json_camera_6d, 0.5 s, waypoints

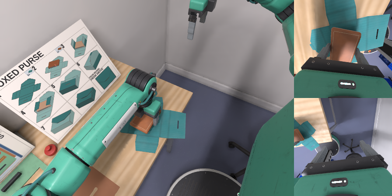R 191 -271 655, 6 57 82, 52 -72 46, 110. L -6 75 669, 6 57 82, 85 40 -33, 79. Base. Camera 645, -6 -56 -82
{"right": {"position": [0.191, -0.271, 0.655], "rotation": [-0.850, -0.402, 0.341, 0.523, -0.719, 0.457], "gripper": 0.110}, "left": {"position": [-0.006, 0.075, 0.669], "rotation": [0.516, -0.722, 0.461, 0.855, 0.397, -0.334], "gripper": 0.079}, "base": [0.000, 0.000, 0.000]}

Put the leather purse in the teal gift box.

{"right": {"position": [0.191, -0.270, 0.654], "rotation": [-0.850, -0.402, 0.341, 0.523, -0.719, 0.457], "gripper": 0.110}, "left": {"position": [0.011, 0.080, 0.686], "rotation": [0.195, -0.814, 0.548, 0.979, 0.130, -0.157], "gripper": 0.075}, "base": [0.000, 0.000, 0.000]}
